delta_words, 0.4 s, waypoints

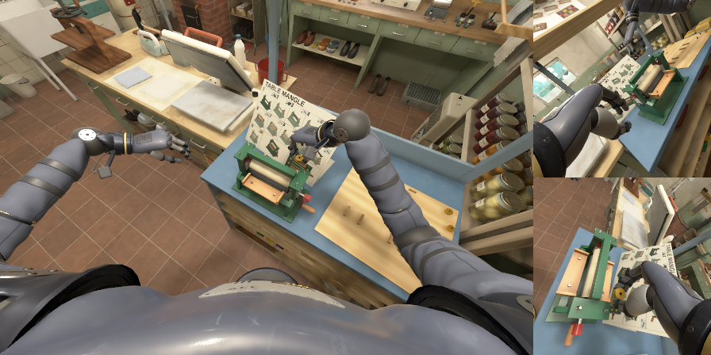R 106 487 373, 2 100 -1, -64 2 77, 17, tips 15 30 124, 23 62 125, 6 63 126, -10 43 56, -22 42 51. L -275 496 379, 40 90 15, -84 43 -32, 20, tips 15 -30 125, 24 -64 126, 7 -64 126, -10 -40 66, -22 -39 59. Base. Camera 747, 0 85 52, 100 0 0

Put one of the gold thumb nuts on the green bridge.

R left 112 up 11 away 63 ccw 28 close 14t501514496i499494498m500492497r500500500l500500500 L right 0 open 1t500501500i500500500m500500500r500500499l500500500 B500500500
